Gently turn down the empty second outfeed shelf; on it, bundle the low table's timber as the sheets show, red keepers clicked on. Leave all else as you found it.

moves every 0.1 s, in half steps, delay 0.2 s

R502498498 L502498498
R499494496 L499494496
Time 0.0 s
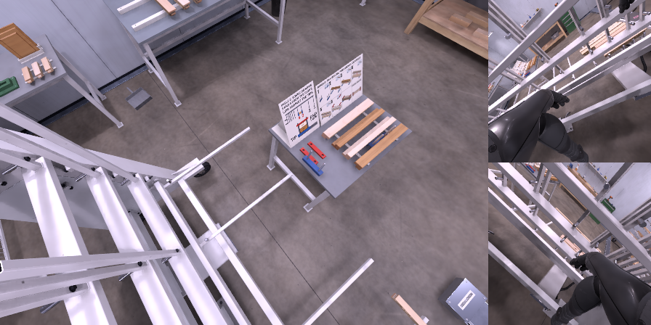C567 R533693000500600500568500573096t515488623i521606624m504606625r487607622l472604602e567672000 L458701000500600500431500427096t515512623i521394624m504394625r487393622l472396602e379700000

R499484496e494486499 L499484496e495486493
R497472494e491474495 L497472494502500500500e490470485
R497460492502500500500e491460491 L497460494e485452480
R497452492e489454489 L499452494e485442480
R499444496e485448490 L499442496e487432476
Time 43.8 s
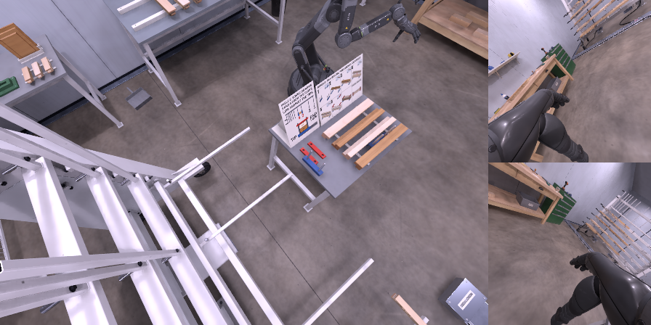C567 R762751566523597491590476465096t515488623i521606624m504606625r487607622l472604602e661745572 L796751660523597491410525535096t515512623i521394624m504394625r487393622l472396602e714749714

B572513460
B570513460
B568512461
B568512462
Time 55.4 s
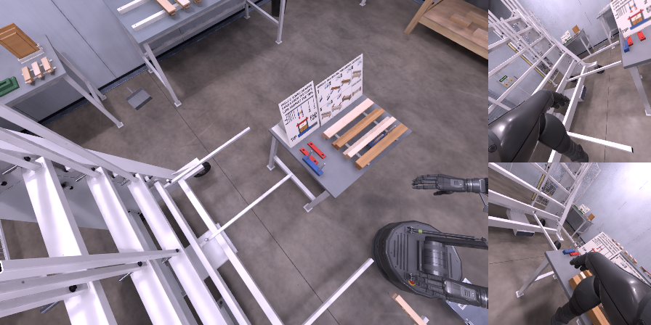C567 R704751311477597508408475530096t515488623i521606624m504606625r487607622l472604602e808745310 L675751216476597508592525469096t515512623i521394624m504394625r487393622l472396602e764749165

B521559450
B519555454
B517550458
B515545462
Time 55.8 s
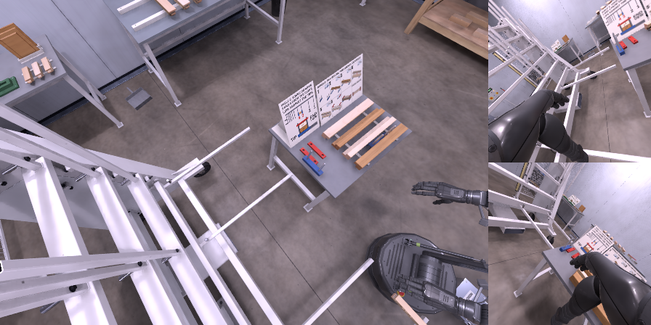C567 R700751302478597511414475544096t515488623i521606624m504606625r487607622l472604602e803745286 L657752213478597512586525455096t515512623i521394624m504394625r487393622l472396602e737749150

B512539467
B510533473
B508525480
B506517486
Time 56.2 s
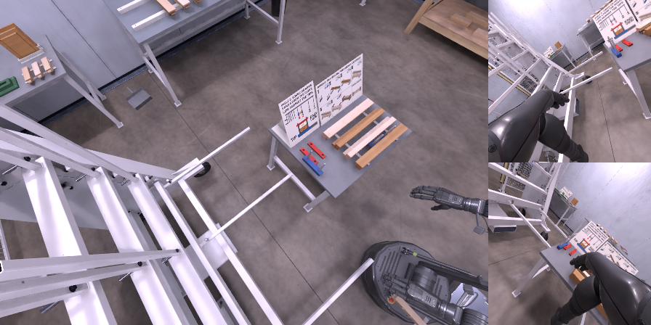C567 R697751297480597514419476554096t515488623i521606624m504606625r487607622l472604602e797745269 L643752213480597514580525446096t515512623i521394624m504394625r487393622l472396602e716749141

B503510491
hold
hold
hold
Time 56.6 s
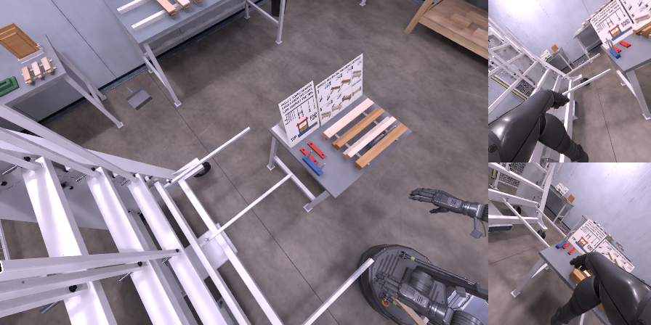C567 R695752295480597514422476557096t515488623i521606624m504606625r487607622l472604602e794745262 L638752214480597515578525442096t515512623i521394624m504394625r487393622l472396602e707749138

hold
hold
L485486480505492495500e479494479
L470468459513482490500e468490470
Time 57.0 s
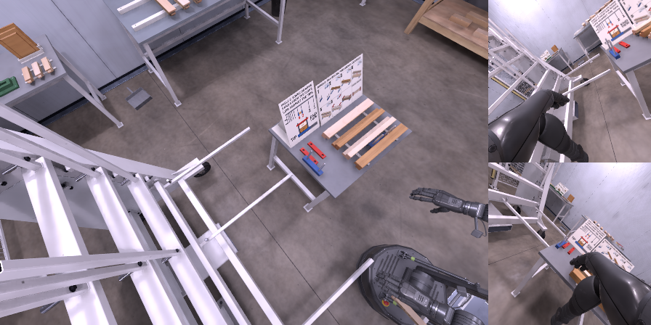C567 R696751295480597514422476557096t515488623i521606624m504606625r487607622l472604602e794745262 L638751214480597515578525442096t515512623i521394624m504394625r487393622l472396602e707749138

L451446432520470485500
L440434411526462482500
L438430399530456482500
L442432397532456484500
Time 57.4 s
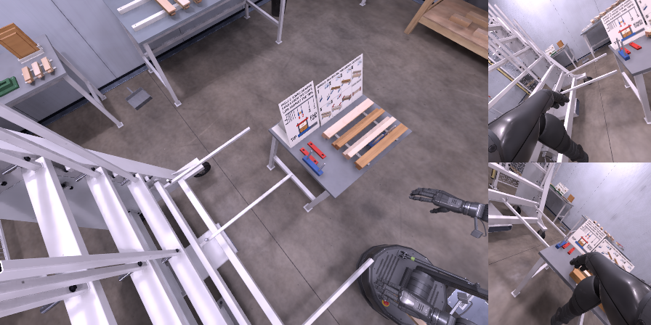C567 R696751295480597514422476557096t515488623i521606624m504606625r487607622l472604602e794745262 L633746207484597520585524452096t515512623i521394624m504394625r487393622l472396602e702748134

L446432394533456488500
L449430388533456490500
L457432385533456492500
L464434380534456496500
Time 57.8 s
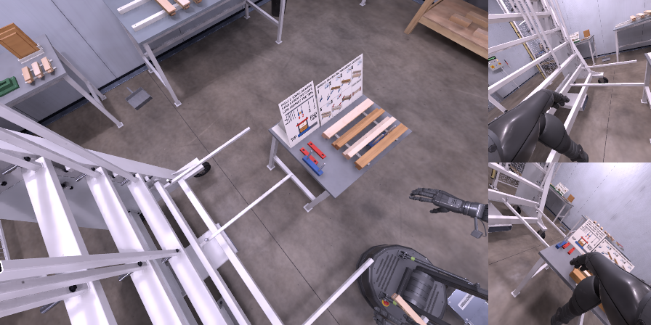C567 R696751295480597514422476557096t515488623i521606624m504606625r487607622l472604602e794745262 L621733188486592536597521484096t515512623i521394624m504394625r487393622l472396602e699746134

L469432371536454499500
L475434368534454502500
L478432364535456504500
L484432365533456506500
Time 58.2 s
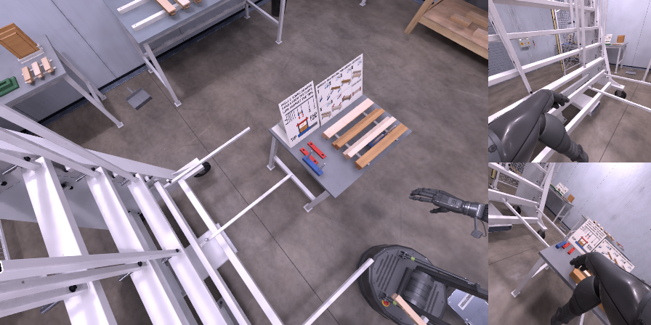C567 R696751295480597514422476557096t515488623i521606624m504606625r487607622l472604602e794745262 L612718162474581553596516523096t515512623i521394624m504394625r487393622l472396602e695745132

L496432361534456510500
L506432358532456514500
L514434357530456516500
L520436360529458518500
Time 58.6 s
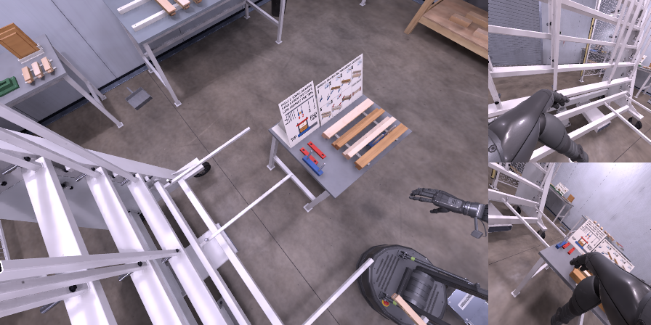C567 R696751295480597514422476557096t515488623i521606624m504606625r487607622l472604602e794745262 L609704135454565560584511553096t515512623i521394624m504394625r487393622l472396602e690742131

L530438363527458519500
L541440366525458521500
L553440368523458521500
L560444373519460524500
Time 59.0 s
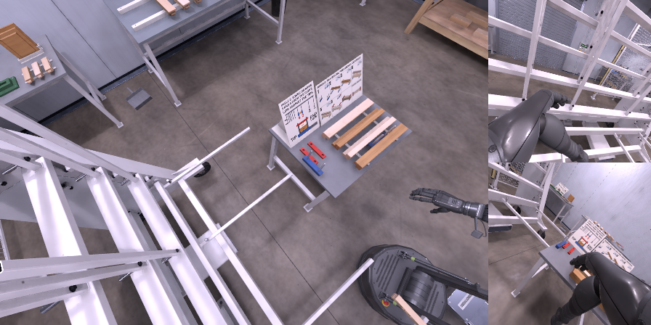C567 R696751295480597514422476557096t515488623i521606624m504606625r487607622l472604602e794745262 L611693110434549557568507573096t515512623i521394624m504394625r487393622l472396602e686740128

L568444376517460524500
L573446383518462526500
L584444388516462526500
L587444396512462527500
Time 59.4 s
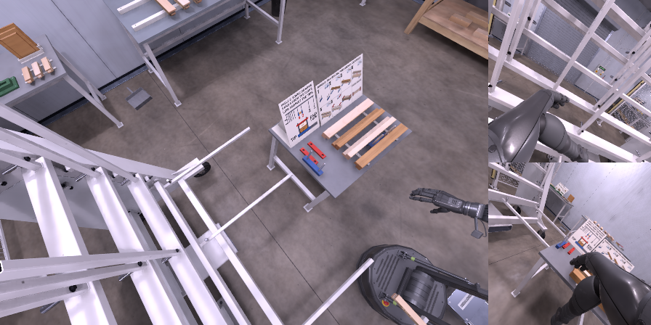C567 R696751295480597514422476557096t515488623i521606624m504606625r487607622l472604602e794745262 L621681084414530542545504589096t515512623i521394624m504394625r487393622l472396602e682736124

L585442396510460529500
L569444398510462529500t500498501i500502501m500503500r500503500l500502501
L511454414507476519500t500496501m500501500r500505500l500503502
L447466432t500488503i500506502m500503501r500505500l500504502
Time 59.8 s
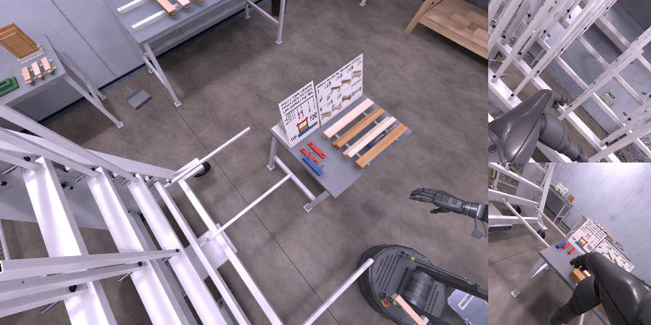C567 R696751295480597514422475557096t515488623i521606624m504606625r487607622l472604602e794745262 L639668058402507517517500599096t515512623i521394624m504394625r487393622l472396602e676729116

L401474450t500498501i500506501m500504500r500503500l500501501
L388478460t500495500m500508500r500505500l500503502
L384478465498498498500t500499499i500503499m500504499r500505500l500505502
L387478466t500495500i500505500m500506500r500505500l501508503
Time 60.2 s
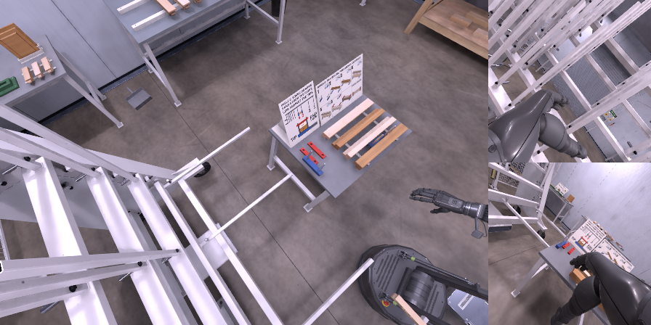C567 R696751295480597515422475557096t515488623i521606624m504606625r487607622l472604602e794745262 L630662044401501510510498599090t515505625i521402626m504398626r488399622l472399604e671723112

L387478466t500497500i500504500m500505500r500505500
L386478464t500494500i500506500m500508500r500505500l500503501e482460472
L382480463t500497500i500503500m500505500r500505500l499501500
L380482463t500495500i500505500m500507500r500505500l499503500
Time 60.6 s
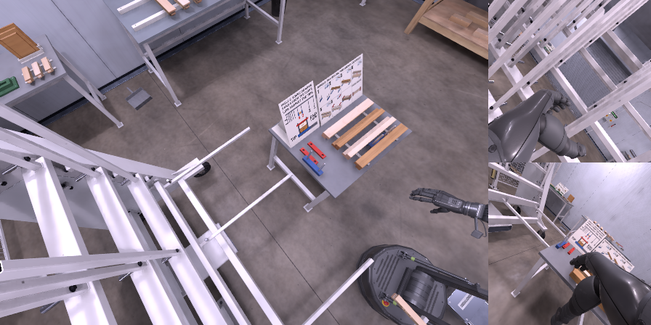C567 R696751295480597515422475557096t515488623i521606624m504606625r487607622l472604602e794745262 L611659037400501509509499600080t515501625i521406626m504405625r488405622l473410609e668718109

L380480465t500492500r500505500l499502500
L387478468t500490500i500506500m500505500r500505500l499500499
L410482475t500497500i500503500m500505500r500505500l499497498
L433486483t500498500i500503500m500505500r500505500l499494498
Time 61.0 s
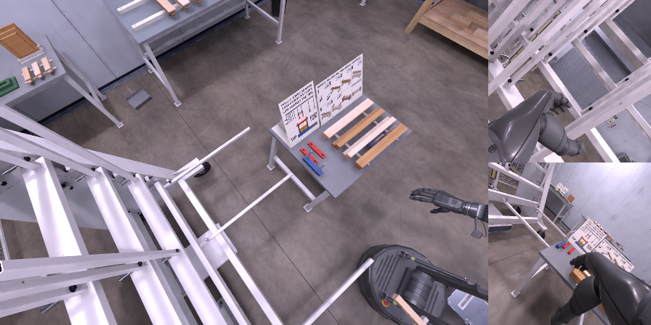C567 R696751295480597515422476557096t515488623i521606624m504606625r487607622l472604602e794745262 L588655029400501510510499600067t515494625i521412626m504413625r488412621l473417611e664708103

L462492491t500498500i500504500m500504500r500504500l499492498
L482496498r500503500
L492498503t500500499i500500499
Lt500493499i500503499m500503499
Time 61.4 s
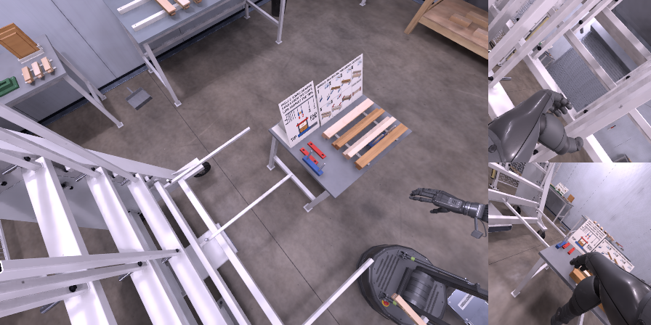C567 R696751295480597515422476557096t515488623i521606624m504606625r487607622l472604602e794745262 L574653024400501509509499600057t515489625i521416626m504419625r488418621l473415610e662697098

Lt500499500i500502500m499500500l500501500
Lm500499500l500504500
hold
hold
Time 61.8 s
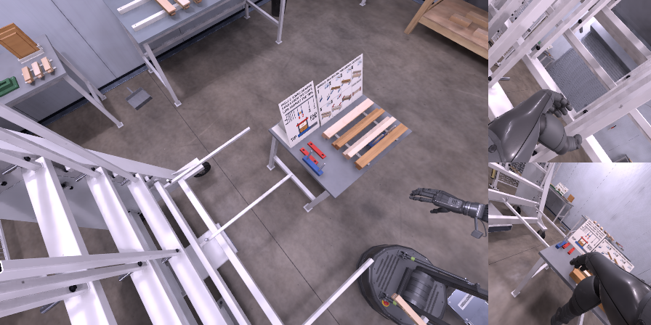C567 R696751295480597515422476557096t515488623i521606624m504606625r487607622l472604602e794745262 L573653024400501509509499600049t515484624i521420625m504421625r488419622l472411609e662697097

L501498504l500503500
L501498506
hold
hold
L501496504
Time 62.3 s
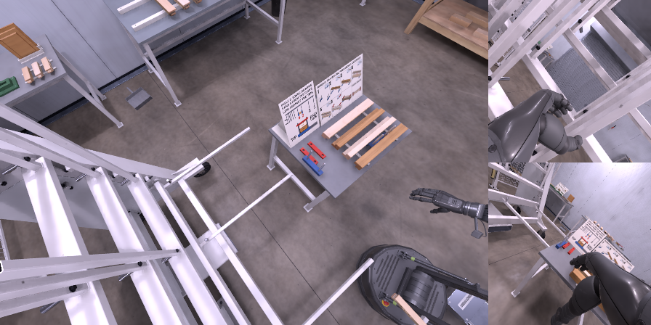C567 R696751295480597515422476557096t515488623i521606624m504606625r487607622l472604602e794745262 L573653025400501509509499600052t515486625i521420625m504419625r488419622l472417609e662697098

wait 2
L484498504
L468500504500502502500
L458500505
L460498505
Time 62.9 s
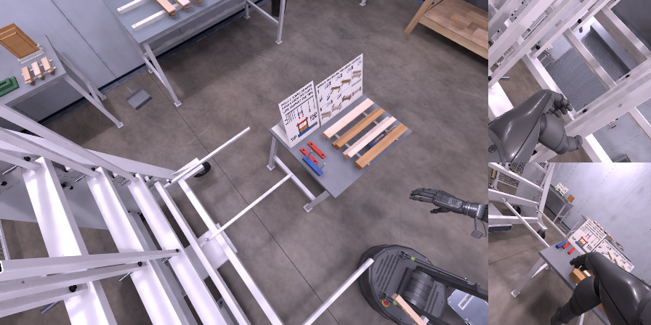C567 R696751295480597515422476557096t515488623i521606624m504606625r487607622l472604602e794745262 L572653025400501509509499600052t515486625i521420625m504419625r488419622l472417609e662697098

L463496507
L467496506
L467500506
L467498506
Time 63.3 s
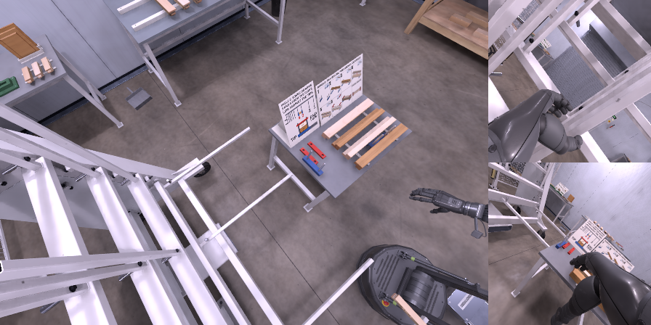C567 R696751295480597515422476557096t515488623i521606624m504606625r487607622l472604602e794745262 L563653026401501510510499599052t515486625i521420625m504419625r488419622l472417609e660690096

L467498506
L471498506t500498500i500503500m500503500r500503500l500503500
L482498504t500492500i500508500m500508500r500508500l500509500
Lt500488500i500512500m500512500r500512500l500512500
